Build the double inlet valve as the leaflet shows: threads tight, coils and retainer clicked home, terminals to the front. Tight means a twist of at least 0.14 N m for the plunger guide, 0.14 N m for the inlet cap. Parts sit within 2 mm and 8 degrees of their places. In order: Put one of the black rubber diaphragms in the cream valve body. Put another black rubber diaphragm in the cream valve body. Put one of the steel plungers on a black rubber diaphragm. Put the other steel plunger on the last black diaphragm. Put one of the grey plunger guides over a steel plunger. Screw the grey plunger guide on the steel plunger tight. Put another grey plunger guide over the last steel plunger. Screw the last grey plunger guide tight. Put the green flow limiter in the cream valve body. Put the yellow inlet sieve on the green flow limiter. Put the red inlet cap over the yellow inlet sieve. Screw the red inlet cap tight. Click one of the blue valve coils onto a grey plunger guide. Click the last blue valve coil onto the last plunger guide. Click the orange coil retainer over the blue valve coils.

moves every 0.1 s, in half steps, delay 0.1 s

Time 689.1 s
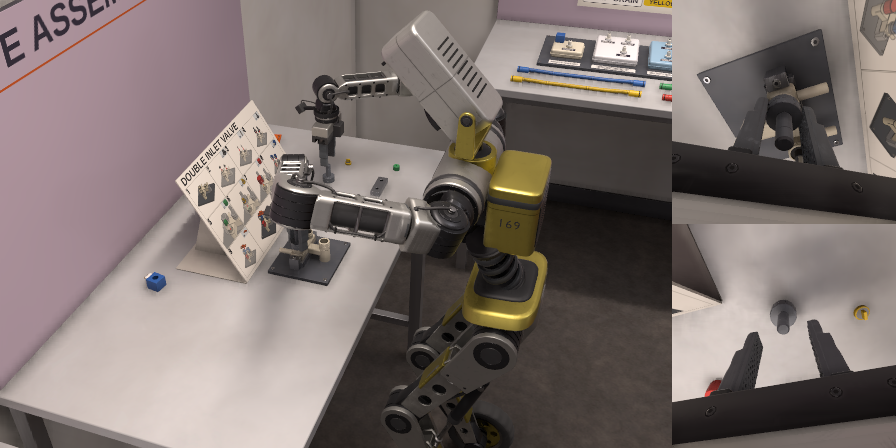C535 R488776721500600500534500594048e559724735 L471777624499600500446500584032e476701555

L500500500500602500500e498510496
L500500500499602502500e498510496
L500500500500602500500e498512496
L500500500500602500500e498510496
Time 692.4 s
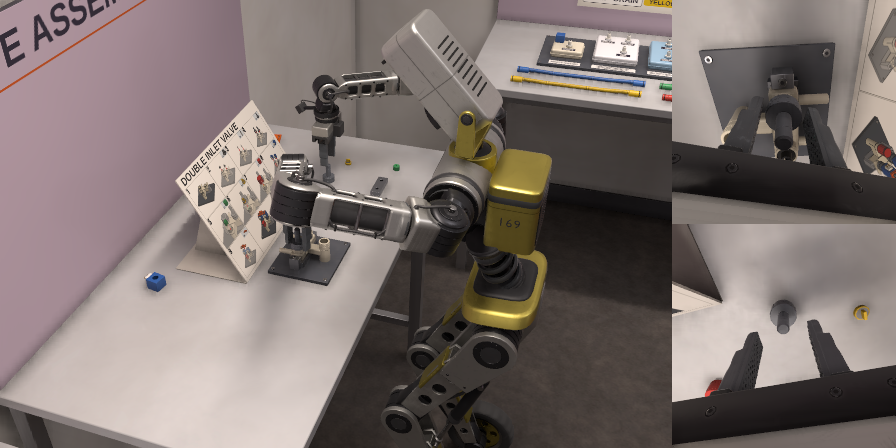C535 R488776721500600500534500594048e559724735 L471777624499600500409499542042e476698556

L500500500501392498500e505486508
L500500500500394500500
L500500500500394500500
L500500500502392501500
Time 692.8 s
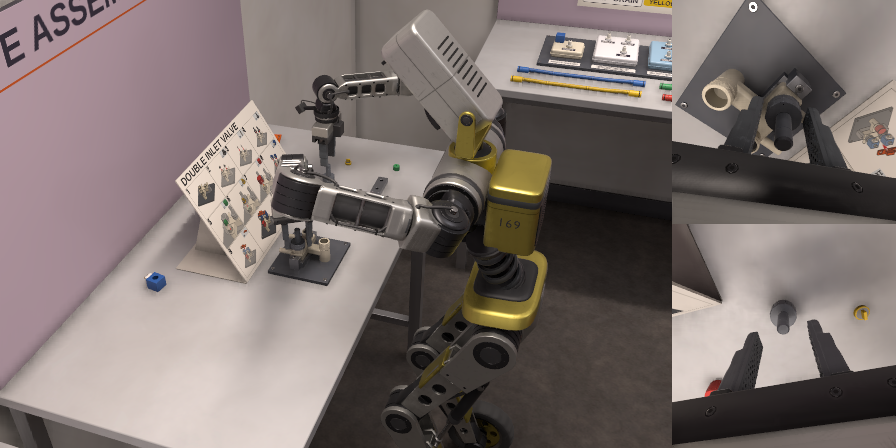C535 R488776721500600500534500594048e559724735 L471777624500600499404500472042e477696557

L500500500500392500500e507480509
L502500501500394500500e509478512
R500502500 L500500500500394500500e508478510
L500500500500392500500e508480510
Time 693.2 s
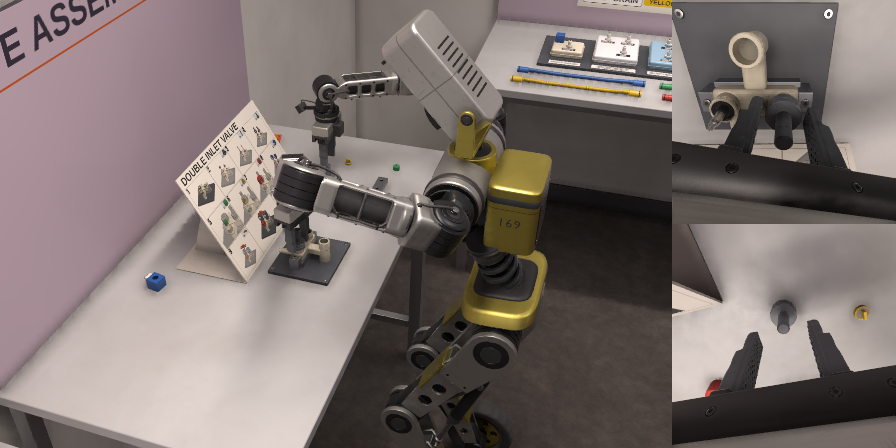C535 R488776721500600500534500594048e559724735 L471777624500600500454500411042e478692559

L500498500500392500500e506486506
L500500500500394500500e502498501
L500500500500396500500e502496501
L500500500500398500500e499504497
